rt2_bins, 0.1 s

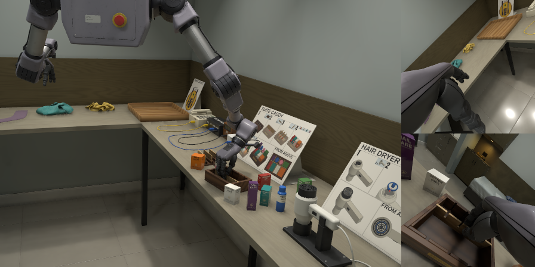R 94 -468 45, -4 7 -100, -55 83 8, 0, tips 15 42 124, 21 55 125, 5 55 125, -12 43 56, -28 40 51. L 593 425 327, 0 0 -100, -100 0 0, 96, tips 15 12 123, 26 -105 124, 5 -106 125, -16 -106 122, -40 -102 103. Base. Camera -1449 -273 668, 96 -5 -28, -4 -100 5

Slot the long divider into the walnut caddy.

0 128 128 128 128 128 128 254 128 128 128 128 129 128 128 129 128 128 128 128 128 128 128 128 128 128 128 128 128 0 128 128 128 128 128 128 128 128 128 128 128 128 128 128 128 128 128 128
